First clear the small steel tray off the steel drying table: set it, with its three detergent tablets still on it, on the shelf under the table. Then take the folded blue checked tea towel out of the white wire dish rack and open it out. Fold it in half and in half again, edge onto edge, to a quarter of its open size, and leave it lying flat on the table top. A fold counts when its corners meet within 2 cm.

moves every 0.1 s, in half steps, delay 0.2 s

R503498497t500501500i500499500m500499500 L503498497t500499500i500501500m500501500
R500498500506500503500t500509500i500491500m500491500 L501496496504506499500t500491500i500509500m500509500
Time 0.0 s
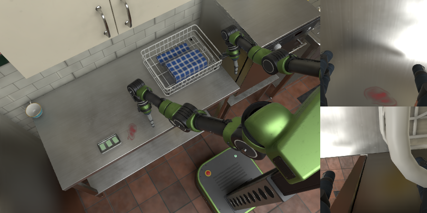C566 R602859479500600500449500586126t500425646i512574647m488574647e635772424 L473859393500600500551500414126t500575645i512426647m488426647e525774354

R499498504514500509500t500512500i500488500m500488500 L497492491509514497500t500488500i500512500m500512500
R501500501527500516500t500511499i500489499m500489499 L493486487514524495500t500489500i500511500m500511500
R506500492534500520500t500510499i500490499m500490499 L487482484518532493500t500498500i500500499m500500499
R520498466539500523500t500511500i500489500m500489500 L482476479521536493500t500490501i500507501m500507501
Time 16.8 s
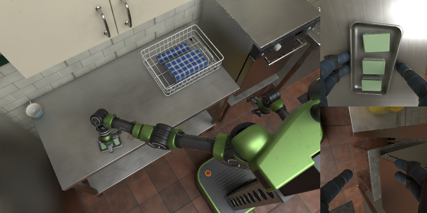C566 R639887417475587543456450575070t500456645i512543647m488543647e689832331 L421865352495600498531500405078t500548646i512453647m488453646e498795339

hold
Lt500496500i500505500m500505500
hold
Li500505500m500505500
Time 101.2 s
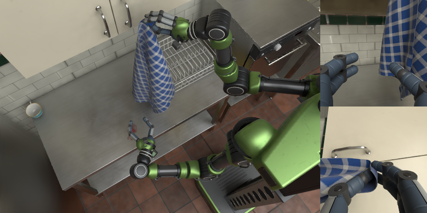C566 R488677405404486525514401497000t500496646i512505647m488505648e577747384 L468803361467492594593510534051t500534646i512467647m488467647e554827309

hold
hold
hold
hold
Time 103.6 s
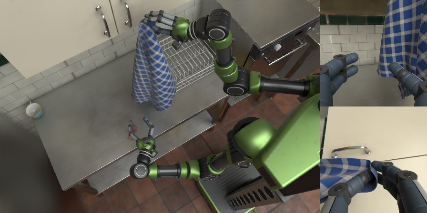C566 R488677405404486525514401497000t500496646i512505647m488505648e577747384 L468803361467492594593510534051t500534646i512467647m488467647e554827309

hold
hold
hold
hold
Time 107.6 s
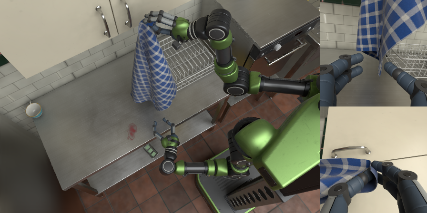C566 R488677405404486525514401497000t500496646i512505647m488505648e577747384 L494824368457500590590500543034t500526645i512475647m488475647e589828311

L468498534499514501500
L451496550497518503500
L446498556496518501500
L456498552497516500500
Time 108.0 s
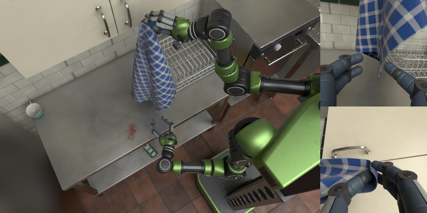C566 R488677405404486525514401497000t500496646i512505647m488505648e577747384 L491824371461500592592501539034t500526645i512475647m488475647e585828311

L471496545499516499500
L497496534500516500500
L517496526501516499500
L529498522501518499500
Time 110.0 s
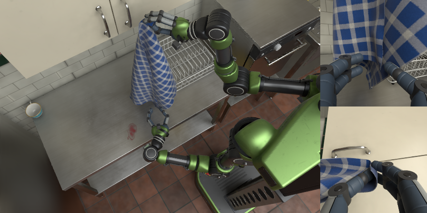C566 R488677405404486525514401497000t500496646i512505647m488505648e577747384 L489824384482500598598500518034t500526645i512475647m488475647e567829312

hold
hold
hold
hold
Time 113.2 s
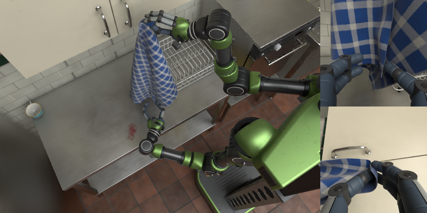C566 R488677405404486525514401497000t500496646i512505647m488505648e577747384 L483824393482500598598500518034t500526645i512475647m488475647e560828314

hold
hold
hold
hold
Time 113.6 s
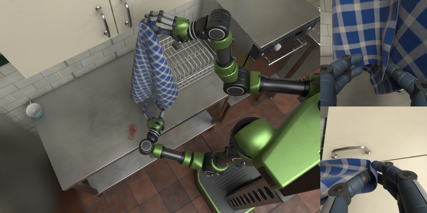C566 R488677405404486525514401497000t500496646i512505647m488505648e577747384 L483824393482500598598500518034t500526645i512475647m488475647e560828314

hold
hold
hold
hold
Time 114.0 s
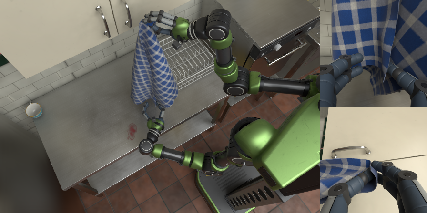C566 R488677405404486525514401497000t500496646i512505647m488505648e577747384 L483824393482500598598500518034t500526645i512475647m488475647e560828314

hold
hold
hold
hold
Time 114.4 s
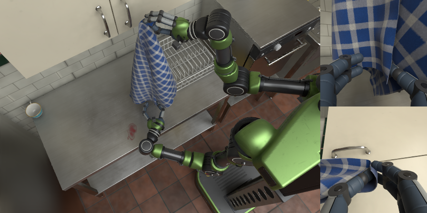C566 R488677405404486525514401497000t500496646i512505647m488505648e577747384 L483824393482500598598500518034t500526645i512475647m488475647e560828314

hold
hold
hold
hold
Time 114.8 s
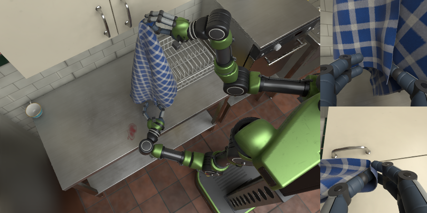C566 R488677405404486525514401497000t500496646i512505647m488505648e577747384 L483824393482500598598500518034t500526645i512475647m488475647e560828314

hold
hold
hold
hold
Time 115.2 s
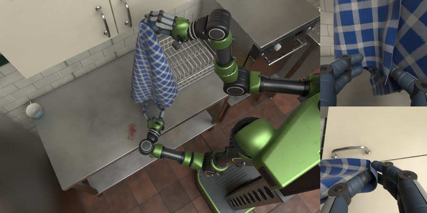C566 R488677405404486525514401497000t500496646i512505647m488505648e577747384 L483824393482500598598500518034t500526645i512475647m488475647e560828314

hold
hold
hold
hold
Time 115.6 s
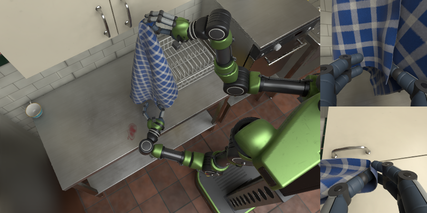C566 R488677405404486525514401497000t500496646i512505647m488505648e577747384 L483824393482500598598500518034t500526645i512475647m488475647e560828314

hold
hold
Lt500498500i500502500m500502500
Lt500495500i500505500m500505500
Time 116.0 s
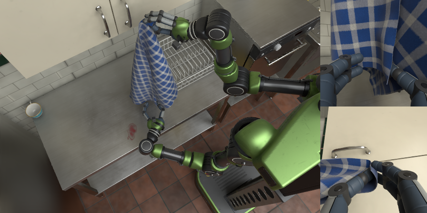C566 R488677405404486525514401497000t500496646i512505647m488505648e577747384 L483824393482500598598500518034t500526645i512475647m488475647e560828314

Lt500495500i500505500m500505500
Lt500495500i500505500m500505500
Lt500495500i500505500m500505500
Lt500495500i500505500m500505500
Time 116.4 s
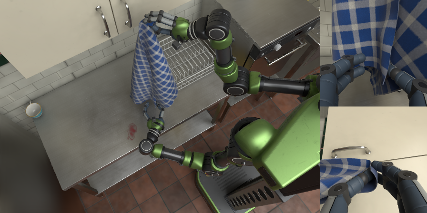C566 R488677405404486525514401497000t500496646i512505647m488505648e577747384 L483824393482500598598500518025t500521645i512479647m488479647e560828314

Lt500495500i500505500m500505500
Lt500495500i500505500m500505500
Lt500495500i500505500m500505500
Lt500495500i500505500m500505500
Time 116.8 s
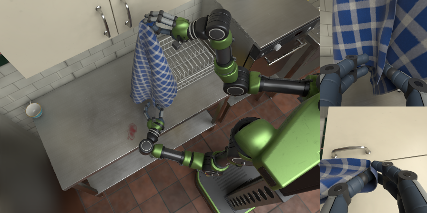C566 R488677405404486525514401497000t500496646i512505647m488505648e577747384 L483824393482500598598500518014t500515645i512485647m488485647e560828314

Lt500495500i500506500m500505500
Lt500495500i500506500m500505500
Lt500495500i500506500m500506500
Lt500495500i500506500m500506500
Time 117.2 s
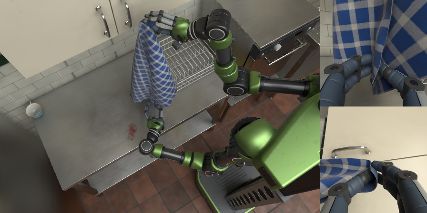C566 R488677405404486525514401497000t500496646i512505647m488505648e577747384 L483824393482500598598500518002t500509646i512491647m488490647e560828314

Lt500495500i500506500m500506500
Lt500497499i500503499m500503499
Lt500488494i500510495m500510495
Lt500480489i500517491m500516492
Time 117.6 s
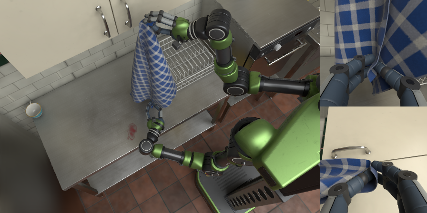C566 R488677405404486525514401497000t500496646i512505647m488505648e577747384 L483824393482500598598500518000t500507647i512494648m488494648e560828314

Lt500476486i500520490m500519490
Lt500477487
hold
hold
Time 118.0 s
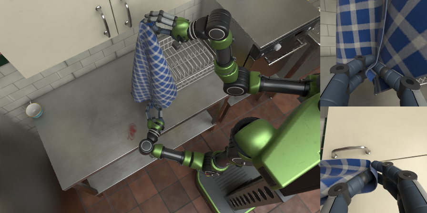C566 R488677405404486525514401497000t500496646i512505647m488505648e577747384 L483824393482500598598500518000t500505646i512496647m488496647e560828314

hold
hold
hold
hold
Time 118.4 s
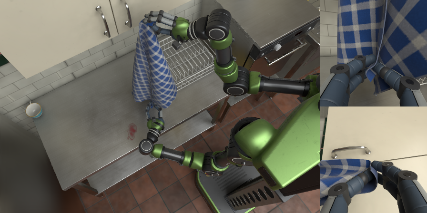C566 R488677405404486525514401497000t500496646i512505647m488505648e577747384 L483824393482500598598500518000t500505646i512496647m488496647e560828314

hold
hold
R506504500 L480484486494494508500
R506512500 L456470473490486515500
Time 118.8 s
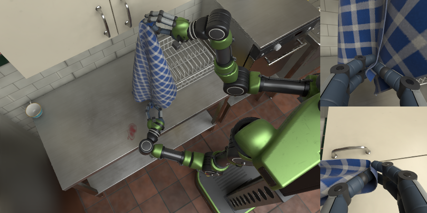C566 R488677405404486525514401497000t500496646i512505647m488505648e577747384 L483824393482500598598500518000t500505646i512496647m488496647e560828314

R506520503499500499500 L430452457487478524500
R504524501 L414442449486474528500
R506526503500500497500 L405436445485472531500
R506528503500500497500 L400434444484472530500
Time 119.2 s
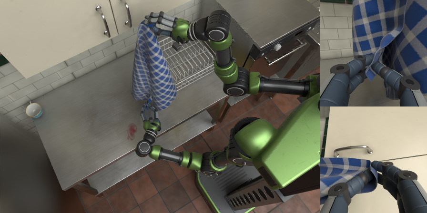C566 R488680406404486525513401497000t500496646i512505647m488505648e577748384 L475819388474503596596510526000t500505646i512496647m488496647e558827314

R504528504 L400434441484470530500
R504528504 L402434442484470530500
R506528503499500499500 L403434444481470529500
R507528504 L403436444481470529500
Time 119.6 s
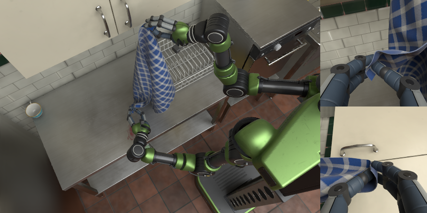C566 R488685406404488525512401497000t500496646i512505647m488505648e578752385 L457808379458506590587529539000t500505646i512496647m488496647e549826313

R504530504500500497500 L405436445481470529500
R503532506500500497500 L407438448481470529500
R504534507 L410440454480470531500
R503538509500500500500 L410440456480470531500
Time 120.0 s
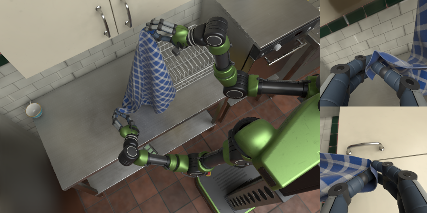C566 R488690407404489525510401497000t500496646i512505647m488505648e579756385 L440798369442506581573548549000t500505645i512497647m488496647e539822312

R504544510 L411442461478472529500
R503548511 L411440464477474528500
R500558514499500499500 L407438465474474528500
R497566517499502496500 L401434468473472529500
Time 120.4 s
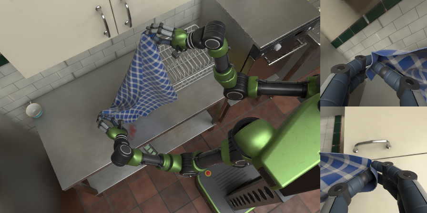C566 R488697409404490525510401497000t500496646i512505647m488505648e580762386 L424788362428504570555566552000t500505645i512497647m488496647e530818312

R495576521497502494500 L396432470473472529500
R495584524499504493500 L394430475473472529500
R495594527499502493500 L393430479471474528500
R495600530499504493500 L396432485470474526500
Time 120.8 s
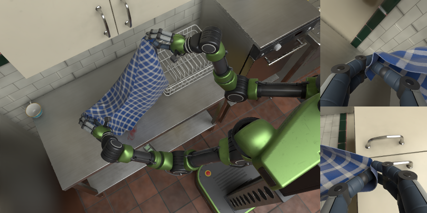C566 R487709412404492526508400498000t500496646i512505647m488505648e583769387 L406778356418501558534581548000t500505645i512497647m488496647e519811313

R494604531 L400434489470474524500
R493602532499504496500 L404436493470474524500
R493596532499502496500 L412442496471476522500
R491586534499502496500 L419448500473478521500
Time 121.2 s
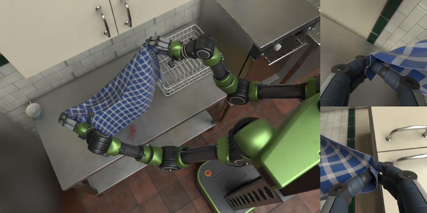C566 R485726417404496528504400499000t500496646i512505647m488505648e588779388 L387767353411497545515592536000t500505645i512497647m488496647e507802315

R490576538499502496500 L426458508476482521500
R487568544499504496500 L432462513477484520500
R479562556499504496500 L432470527479486518500
R474560570500506497500 L432474539481488515500
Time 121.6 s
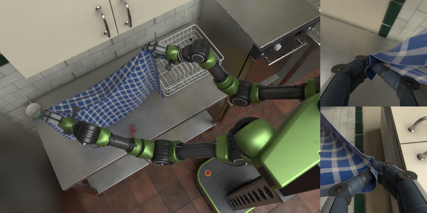C566 R482741423404499529501400500000t500496646i512505647m488505648e593786389 L373758353407491535499598522000t500505645i512498647m488496647e499792320

R468550584500508500500 L436482552486490514500
R465540593500508503500 L444490560489494511500
R462526599501508504500 L454500567491496511500
R462518599501508504500 L461504572494498511500
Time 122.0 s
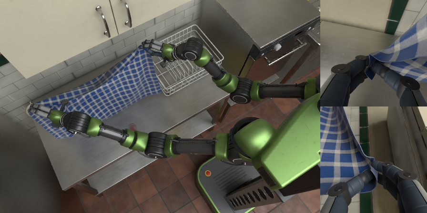C566 R477751436405500532500400500000t500496646i512505647m488505648e595787393 L360754360406486530489599512000t500505645i512498647m488496647e493782325

R461512600501508504500 L464508575497498511500
R462510596500508503500 L464508572497498511500
R466508586501508501500 L470508563498498510500
R475504569501506501500 L477504551498498507500
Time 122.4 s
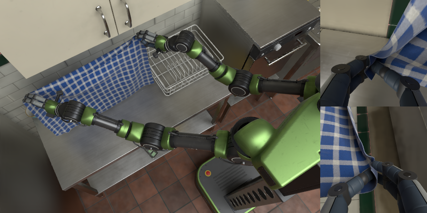C566 R470755453407497537502400499000t500496646i512505647m488505648e593780400 L352755372406481529483598508000t500505645i512498647m488496647e490772332

R487500544 L491500531499500504500
hold
L506496500
hold
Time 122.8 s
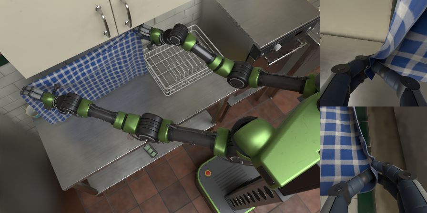C566 R465756464408497539503400499000t500496646i512505647m488505648e590770405 L347757381407477529478597507000t500505645i512498647m488496647e487760337

hold
R504498499
hold
hold
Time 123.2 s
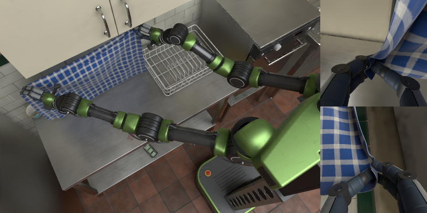C566 R465756464408497540503400499000t500496646i512505647m488505648e590770406 L347757381407478529479597507000t500505645i512498647m488496647e486758337

L509496497
hold
hold
hold
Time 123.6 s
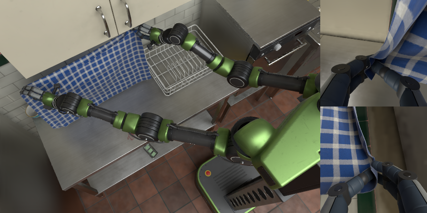C566 R465756465408497540503400499000t500496646i512505647m488505648e590770406 L347757381407478529479597507000t500505645i512498647m488496647e486758337

hold
hold
hold
hold
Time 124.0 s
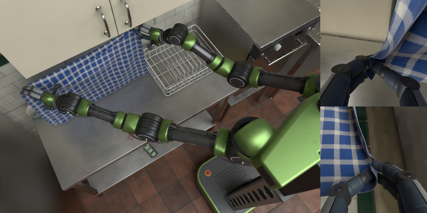C566 R465756464408497540503400499000t500496646i512505647m488505648e590770406 L347757381407478529479597507000t500505645i512498647m488496647e486758337

hold
hold
hold
hold
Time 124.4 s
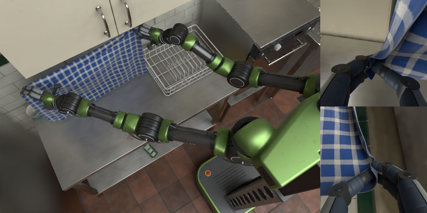C566 R465756464408497540503400499000t500496646i512505647m488505648e590770406 L347757381407478529479597507000t500505645i512498647m488496647e486758337

hold
hold
hold
hold
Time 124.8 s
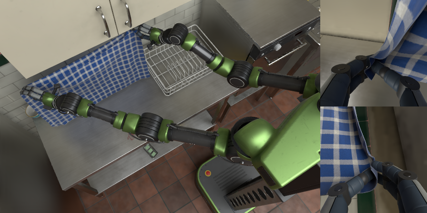C566 R465756464408497540503400499000t500496646i512505647m488505648e590770406 L347757381407478529479597507000t500505645i512498647m488496647e486758337

hold
hold
hold
hold
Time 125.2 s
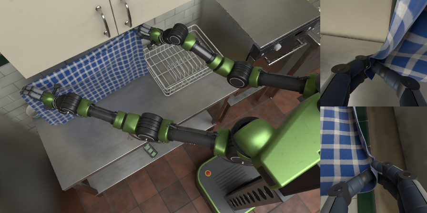C566 R465756464408497540503400499000t500496646i512505647m488505648e590770406 L347757381407478529479597507000t500505645i512498647m488496647e486758337

hold
hold
hold
hold
